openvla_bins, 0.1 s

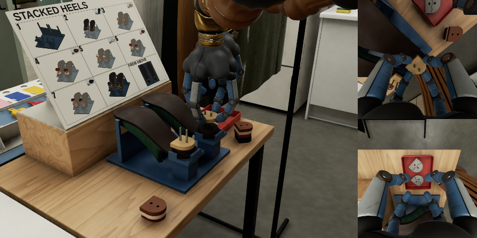R 115 -96 1122, 1 90 44, 18 43 -89, 59, tips 0 -39 179, 40 0 178, 0 40 179, -39 0 178. L 78 -16 929, 1 90 44, 58 -36 73, 48, tips 0 34 179, 33 0 179, 0 -33 179, -32 0 179. Camera 529, -1 -90 -44

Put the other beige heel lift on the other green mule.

128 128 128 128 128 128 77 128 128 128 128 128 128 128 128 128 128 128 128 128 130 129 128 128 128 42 128 128 128 128 128 128 128 128 128 128 128 128
